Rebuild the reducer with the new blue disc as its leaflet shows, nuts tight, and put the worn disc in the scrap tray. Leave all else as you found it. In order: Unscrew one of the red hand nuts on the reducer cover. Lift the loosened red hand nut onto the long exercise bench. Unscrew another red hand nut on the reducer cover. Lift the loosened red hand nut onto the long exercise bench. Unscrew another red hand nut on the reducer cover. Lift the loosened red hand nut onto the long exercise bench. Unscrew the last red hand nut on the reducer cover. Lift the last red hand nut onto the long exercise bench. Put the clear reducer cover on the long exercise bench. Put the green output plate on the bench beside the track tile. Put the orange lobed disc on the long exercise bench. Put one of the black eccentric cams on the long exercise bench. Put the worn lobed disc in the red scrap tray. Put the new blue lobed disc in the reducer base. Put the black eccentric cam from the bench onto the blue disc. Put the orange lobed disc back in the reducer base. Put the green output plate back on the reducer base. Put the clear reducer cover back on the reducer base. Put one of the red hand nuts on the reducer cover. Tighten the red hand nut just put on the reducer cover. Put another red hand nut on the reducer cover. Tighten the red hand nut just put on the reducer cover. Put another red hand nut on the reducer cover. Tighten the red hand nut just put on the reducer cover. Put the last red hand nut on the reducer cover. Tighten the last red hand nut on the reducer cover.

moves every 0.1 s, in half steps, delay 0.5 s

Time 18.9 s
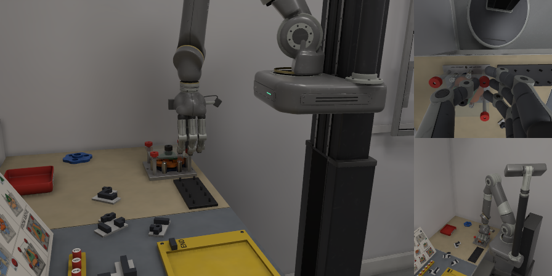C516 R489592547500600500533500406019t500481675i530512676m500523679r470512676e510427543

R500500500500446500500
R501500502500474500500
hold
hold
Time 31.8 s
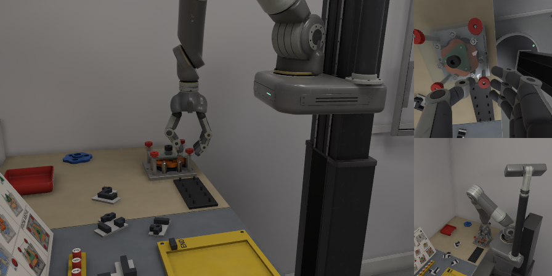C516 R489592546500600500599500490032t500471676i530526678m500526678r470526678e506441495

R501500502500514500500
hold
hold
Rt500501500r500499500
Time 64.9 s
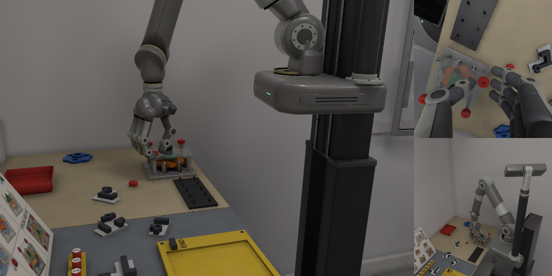C516 R463592539500600500411500453031t500472676i530526678m500526678r470526678e502433531

R499500498500610500500
R499500498500610500500e501516441
R497500500502608499500
R496500498502608499500
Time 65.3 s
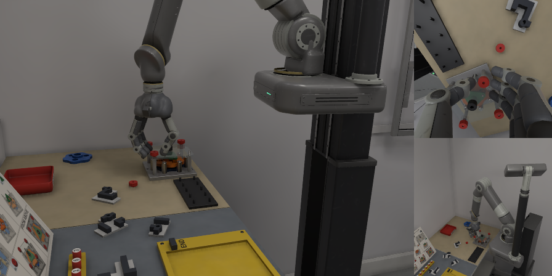C516 R463592538500600500403500526031t500472676i530526678m500526678r470526678e502433524

R499500498501610502500
R500500500501610502500
R498500501500610500500
R498502501500610500500
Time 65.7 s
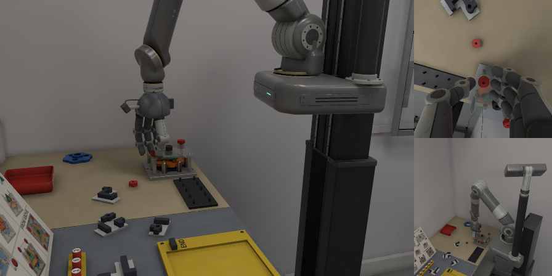C516 R463592538500600499456501590031t500472676i530526678m500526678r470526678e502436513

R498502501500610500500
R498500501502610499500
R498500501502610499500
R500500503500610500500
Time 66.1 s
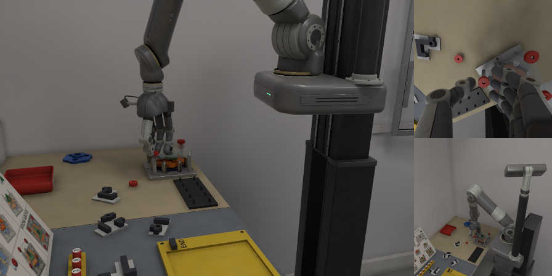C516 R462592538500600500548500588031t500472676i530526678m500526678r470526678e503442497

R501500504500610500500
R501500502500608500500
R500500500500588500500
R501502502500560500500
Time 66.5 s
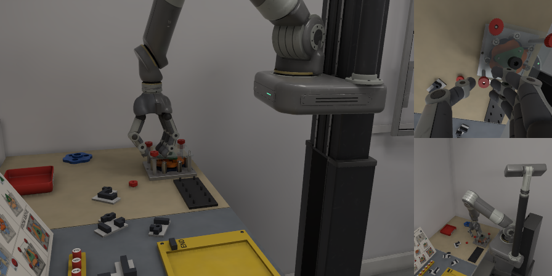C516 R462592538500600500598500522031t500472676i530526678m500526678r470526678e503451485

R501502502500532500500
R501500502
hold
hold
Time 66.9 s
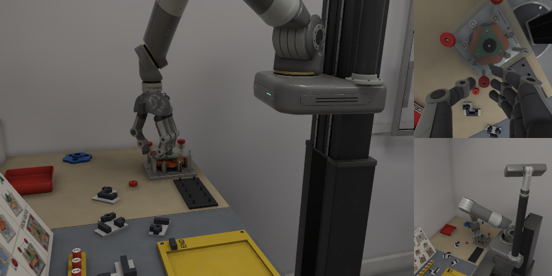C516 R462592538500600500585500447031t500472676i530526678m500526678r470526678e504459476

R500500500500498500500t500507500i500494500m500493500r500494500
R500500500500496500500t500512500i500488500m500488500r500489500
R500500500500492500500m500488500r500489500
R498500501500488500500t500499499i500502500m500501499r500502500
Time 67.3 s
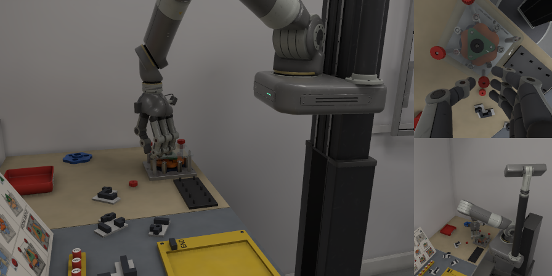C516 R462592539500600500576500435031t500472676i530526678m500526678r470526678e504461474

R498500501500472500500t500502497i500504499m500498497r500504499
R500502500500450500500t500507496i500502499m500495497r500502499
R500500500500422500500t500509496i500498498
R500498500500400500500t500509497i500495499m500492498r500495499
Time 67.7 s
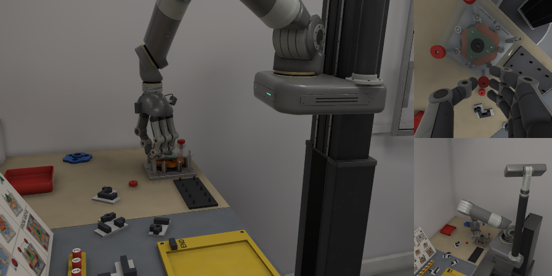C516 R462592538500600500578500438020t500479677i530517678m500522679r470517678e504460475

R502498499500392500500t500509497m500491498
R502498499500390500500
R502498499500388500500m500490498
R502498499500386500500t500509497m500490497
